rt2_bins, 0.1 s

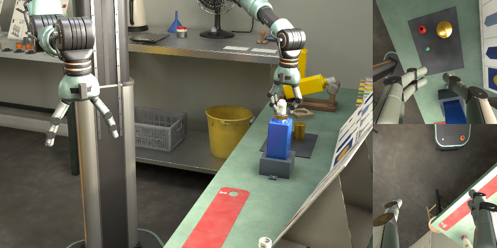R 545 -237 254, 0 0 -100, 0 100 0, 126, tips 0 -75 146, 12 74 147, -12 74 147. L 308 499 144, -3 0 -100, 89 46 -3, 30, tips 0 24 146, 12 -23 147, -12 -23 146. Base. Camera 1630 -480 690, -85 40 -35, 42 91 1

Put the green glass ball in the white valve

0 128 128 128 128 128 128 0 128 128 128 128 128 128 128 128 128 117 133 119 127 126 131 194 128 128 128 128 128 128 128 128 128 128 128 128
